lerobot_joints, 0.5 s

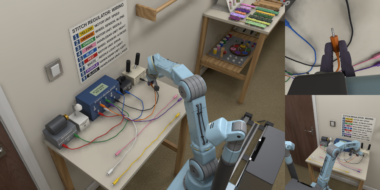R joints 21 18 -5 91 -15 62 -18, 545 -232 945, 27 -13 -95, -43 -90 0, 12. Torso joints 310. Base. Camera -134 749 1939, 44 -59 -67, -80 -59 -1
{"j1.pos": 21.5, "j2.pos": 17.8, "j3.pos": -5.4, "j4.pos": 91.2, "j5.pos": -14.7, "j6.pos": 62.3, "j7.pos": -18.4, "grip.pos": 16, "t1.pos": 310.5, "forward.pos": 0.0, "left.pos": 0.0, "turn_left.pos": 0.0}

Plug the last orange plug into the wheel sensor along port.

{"j1.pos": 24.1, "j2.pos": 21.1, "j3.pos": 1.5, "j4.pos": 90.0, "j5.pos": -10.1, "j6.pos": 60.6, "j7.pos": -36.7, "grip.pos": 0, "t1.pos": 310.4, "forward.pos": 0.0, "left.pos": 0.1, "turn_left.pos": 0.0}
